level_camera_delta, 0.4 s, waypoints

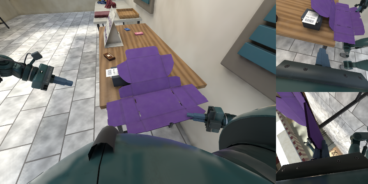R 250 446 235, -91 26 31, 12 91 -40, 3. L -337 347 361, 71 66 26, 29 7 -95, 0. Base. Head -14 49. Camera 1254, 0 75 66, 100 0 0

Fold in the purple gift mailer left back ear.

R426501485498500500497 L500500500 B500500500
